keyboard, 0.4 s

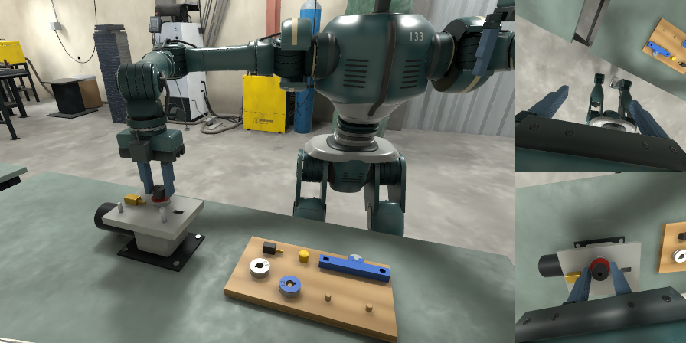R -200 285 500, 0 100 0, 98 0 -21, 34. L 451 59 517, 0 100 0, -100 0 10, 110. Base. Camera 420, 0 44 90, 100 0 0

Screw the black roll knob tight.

R> s1 q50
